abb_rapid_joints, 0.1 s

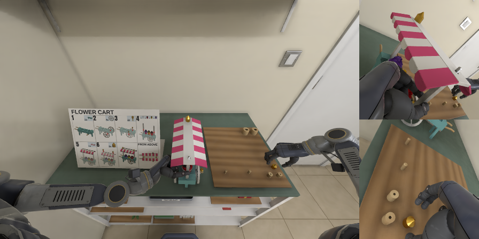R joints 77 68 -74 58 100 -93 -92, 431 -471 46, 0 0 -100, 34 94 0, 52, tips 15 15 124, 23 82 125, 6 83 125, -10 40 66, -21 39 60. L joints 60 74 -132 126 123 24 14, 346 -27 155, -8 -96 -26, -100 8 0, 0, tips 16 -34 124, 16 -55 126, 7 -45 63, -10 -43 56, -22 -42 51. Torso joints 539. Base. Head 0 41. Camera 117 -1 608, 75 0 -66, 0 -100 0
T_ROB_R: MoveAbsJ [77.4,67.5,-73.6,58.0,99.6,-92.7,-91.9], vmax, fine, tool0;
T_ROB_R: g_MoveTo 52.1;
T_ROB_R: Set_thumb [14.8,15.5,124.4];
T_ROB_R: Set_index [23.3,82.3,125.5];
T_ROB_R: Set_middle [6.4,82.7,125.4];
T_ROB_R: Set_ring [-9.6,40.1,65.8];
T_ROB_R: Set_little [-21.1,38.6,59.5];
T_ROB_L: MoveAbsJ [59.8,73.7,-131.6,126.2,123.0,24.2,14.3], vmax, fine, tool0;
T_ROB_L: g_MoveTo 0.3;
T_ROB_L: Set_thumb [15.7,-34.4,123.6];
T_ROB_L: Set_index [16.2,-54.5,125.5];
T_ROB_L: Set_middle [6.6,-44.9,62.5];
T_ROB_L: Set_ring [-10.1,-43.4,55.6];
T_ROB_L: Set_little [-21.9,-42.2,51.2];
Set_torso [538.9];
Set_base [0.0,0.0,0.0];
Set_head [0.0,41.3];

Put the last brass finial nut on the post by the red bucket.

T_ROB_R: MoveAbsJ [77.3,67.5,-75.1,57.4,100.3,-91.4,-92.7], vmax, fine, tool0;
T_ROB_R: g_MoveTo 39.6;
T_ROB_R: Set_thumb [14.8,17.4,124.4];
T_ROB_R: Set_index [23.3,72.3,125.5];
T_ROB_R: Set_middle [6.4,72.7,125.4];
T_ROB_R: Set_little [-21.7,39.4,58.9];
T_ROB_L: MoveAbsJ [59.6,74.0,-131.4,126.4,123.4,24.3,14.2], vmax, fine, tool0;
T_ROB_L: g_MoveTo 0.0;
T_ROB_L: Set_thumb [16.1,-51.9,117.6];
T_ROB_L: Set_index [19.5,-38.6,119.0];
T_ROB_L: Set_middle [6.6,-44.9,62.4];
T_ROB_L: Set_ring [-10.3,-43.7,55.4];
T_ROB_L: Set_little [-21.3,-41.7,51.5];
Set_torso [537.0];
Set_base [0.0,0.1,0.0];
